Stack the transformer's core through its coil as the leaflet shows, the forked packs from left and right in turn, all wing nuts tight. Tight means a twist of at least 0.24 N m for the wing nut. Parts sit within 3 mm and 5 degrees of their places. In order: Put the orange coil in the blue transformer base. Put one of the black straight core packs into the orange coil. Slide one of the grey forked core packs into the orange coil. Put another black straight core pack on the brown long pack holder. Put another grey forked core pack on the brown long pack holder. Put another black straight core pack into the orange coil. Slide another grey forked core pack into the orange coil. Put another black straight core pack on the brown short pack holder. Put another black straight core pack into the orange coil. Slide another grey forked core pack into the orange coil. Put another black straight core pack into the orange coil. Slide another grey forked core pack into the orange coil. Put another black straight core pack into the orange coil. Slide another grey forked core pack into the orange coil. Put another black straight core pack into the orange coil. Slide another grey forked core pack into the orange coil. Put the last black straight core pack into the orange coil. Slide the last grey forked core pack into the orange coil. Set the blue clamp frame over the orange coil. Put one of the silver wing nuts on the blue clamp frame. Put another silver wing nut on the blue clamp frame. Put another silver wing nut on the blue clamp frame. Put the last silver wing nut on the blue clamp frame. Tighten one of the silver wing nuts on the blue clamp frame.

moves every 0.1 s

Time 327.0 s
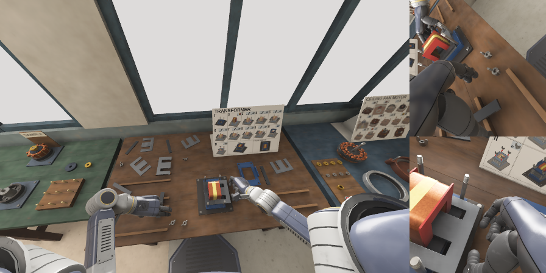C550 R535675311465594497492500600023t517521607i517573608m506544574r490540566l479539560e605607228 L448665284500599512400500498096t515512623i523394624m506394625r490460566l479461560e445626211

R500504500
hold
hold
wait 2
R498502498
R497502498
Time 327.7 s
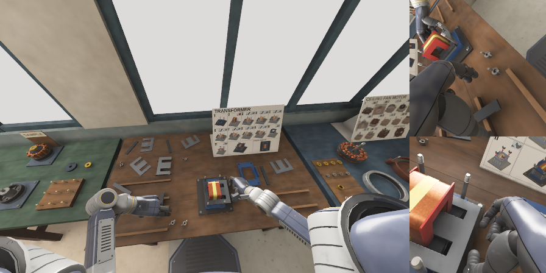C550 R535675311465594497492500600023t517521607i517573608m506544574r490540566l479539560e604607228 L448665284500599512400500498096t515512623i523394624m506394625r490460566l479461560e445626211

R496502498500501500500e499501500
R495503497e498502500
R494503497e497503499
R494502498e496503499
R494502498e496503499
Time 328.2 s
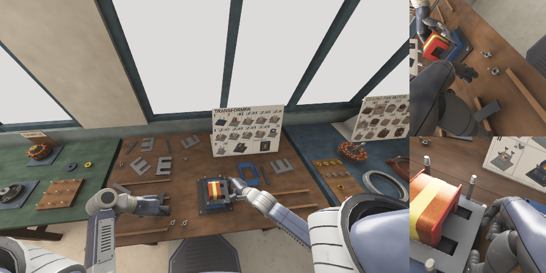C550 R532675310465594498492500600023t516521607i517573608m506544574r490540566l479539560e603608228 L448665284500599512400500498096t515512623i523394624m506394625r490460566l479461560e445626211

R494503499e496504499
R495503499e496504500
R495502499e496503500
R494502499t500500499e496503500
R494502499e496503500
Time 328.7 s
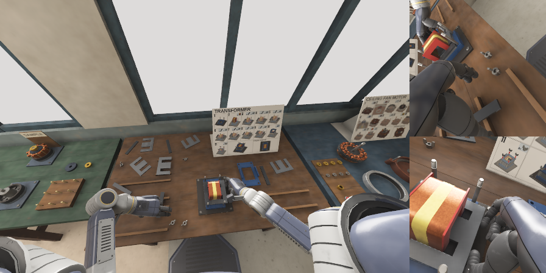C550 R529675310465594498492500600023t516521606i517573608m506544574r490540566l479539560e601610228 L448665284500599512400500498096t515512623i523394624m506394625r490460566l479461560e445626211

R495503499e496503500
R495503499e496503500
R495503499e497503500
R495503499t501500501e497503500
R496503499e497503500
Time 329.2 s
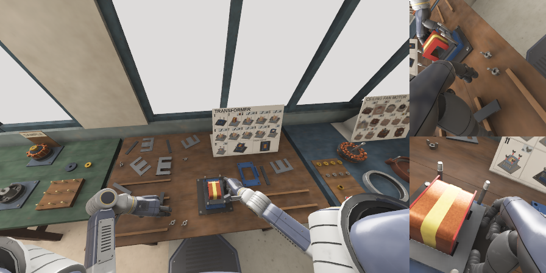C550 R527676310465594498492500600023t516521606i517573608m506544574r490540566l479539560e599612228 L448665284500599512400500499096t515512623i523394624m506394625r490460566l479461560e445626211

R497503499e498502500
Re499501500
hold
hold
R500502499500499500500
R500502499500498500500
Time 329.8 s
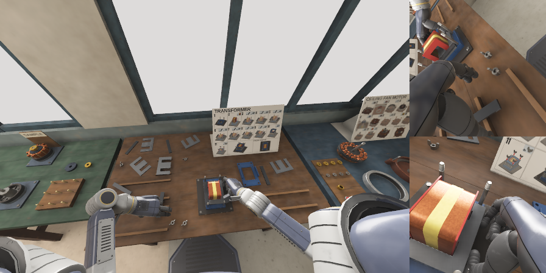C550 R527675310465594497492500600022t517521607i517573608m506544574r490540566l479539560e599612228 L448665284500599512400500498096t515512623i523394624m506394625r490460566l479461560e445626211

R499502499500497500500
R499502499500497500500
R500502499500497500500
R500502499500497500500
hold
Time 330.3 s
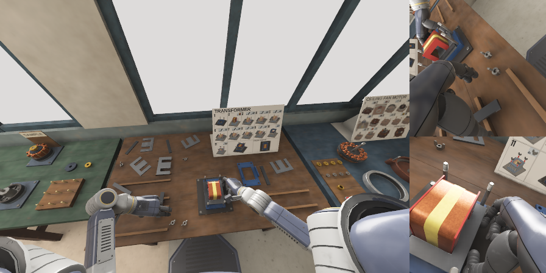C550 R526675309465594495486500599023t517521607i517573608m506544574r490540566l479539560e602610231 L448665284500599512400500498096t515512623i523394624m506394625r490460566l479461560e445626211

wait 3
R499503499
hold
R499502499
hold
hold
R504500500
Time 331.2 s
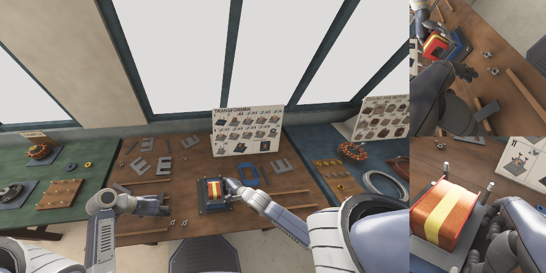C550 R526675309465594495486500599023t517521607i516573608m506544574r490540566l479539560e601610231 L448665284500599512400500498096t515512623i523394624m506394625r490460566l479461560e445626211

R509498501
R512498501
R512498501
R507500500
hold
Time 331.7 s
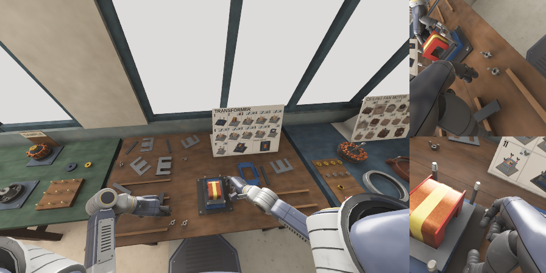C550 R531673310465594495486500599023t517521607i517573608m506544574r490540566l479539560e606607232 L448665284500599512400500498096t515512623i523394624m506394625r490460566l479461560e445626211

R500503499
hold
R502502500
R510499504501500499500
R520495509
R530493514502501498500
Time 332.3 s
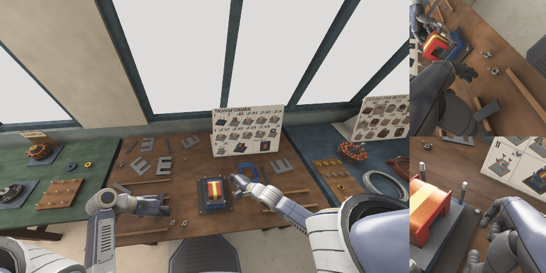C550 R538671313466594496486499599023t517521607i517573608m506544574r490540566l479539560e609603233 L448665284500599512400500498096t515512623i523394624m506394625r490460566l479461560e445626211

R535492517502501497500
R538495517501501498500e523470516
R539498518501501499500e522468517
R541501518e518471516
R541502518e516472517
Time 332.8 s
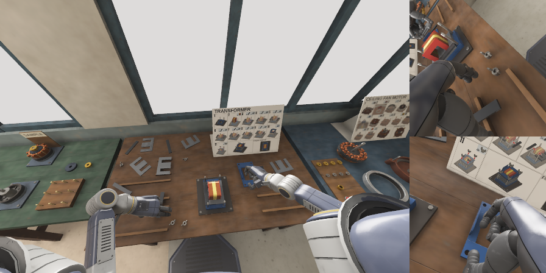C550 R559668323469595498487498599023t517521607i517573608m506544574r490540566l479539560e620588241 L448665283500599512400500499096t515512623i523394624m506394625r490460566l479461560e445626211

R538502517e510478513
R535503516e504491504
R532506515e499503498
R530508515e493515493
R524510511e488523490
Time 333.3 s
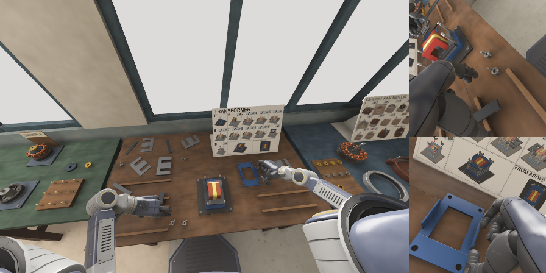C550 R578671333469595498488498599023t517521607i517573608m506544574r490540566l479539560e621586243 L448665283500599512400500498096t515512623i523394624m506394625r490460566l479461560e445626211

R515511506e487524490
R508508503e491516494
Re497506498
hold
hold
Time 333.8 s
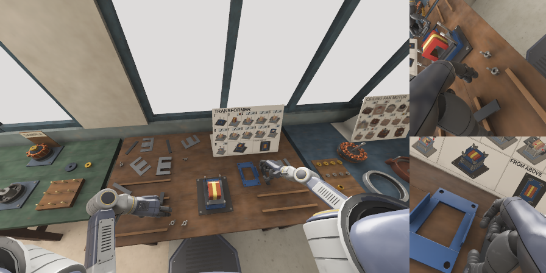C550 R581673334469595498488498599023t517521607i517573608m506544574r490540566l479539560e617594241 L448665283500599512400500499096t515512623i523394624m506394625r490460566l479461560e445626211

R500501499
hold
hold
R499503499
R499505499e496507497
R500506499e494509496
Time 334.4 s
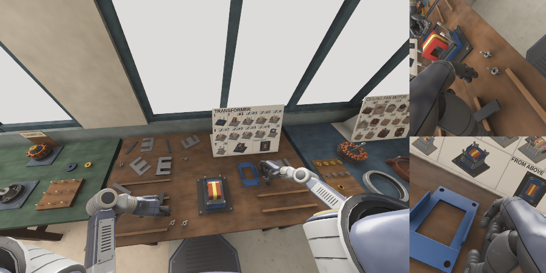C550 R581675334469595498488498599023t517521607i517573608m506544574r490540566l479539560e616595240 L448665284500599512400500499096t515512623i523394624m506394625r490460566l479461560e445626211

R500506499e495508496
R500506500e495506498
R499506500501500500500
R500506499
R500506499
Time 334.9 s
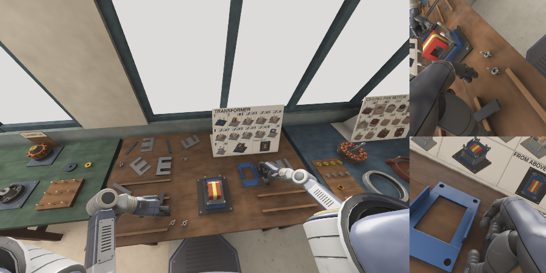C550 R581678334469595499488497599023t517521607i517573608m506544574r490540566l479539560e613599239 L448666284500599512400500498096t515512623i523394624m506394625r490460566l479461560e445626211

R500506500
R501506500
R501505499
R500504499
R500504499500501499500
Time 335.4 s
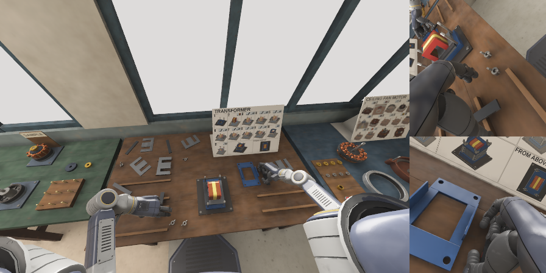C550 R582681334469595499488497599023t517521607i517573608m506544574r490540566l479539560e612601239 L448666283500599512400500499096t515512623i523394624m506394625r490460566l479461560e445626211

hold
hold
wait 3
R500499499
hold
hold
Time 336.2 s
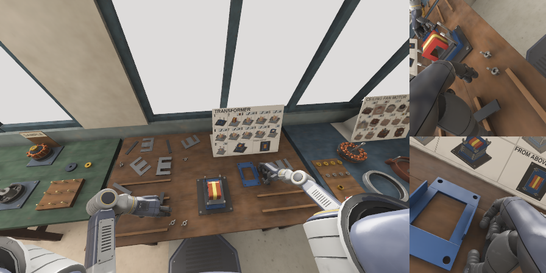C550 R582681334470595499489497599023t517521607i517573608m506544574r490540566l479539560e612601239 L448666283500599512400500498096t515512623i523394624m506394625r490460566l479461560e445626211

R499500500
hold
hold
R501501499
R503502499
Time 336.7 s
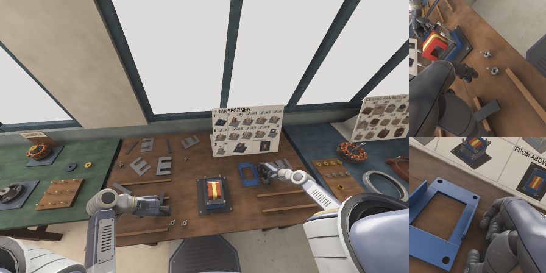C550 R582681334470595499488497599023t517521607i517573608m506544574r490540566l479539560e612601240 L448666284500599512400500498096t515512623i523394624m506394625r490460566l479461560e445626211

R504503499
R505503500500502501500
R505502500500506501500t499500500
R504501500500509500500
R504501500500510499500
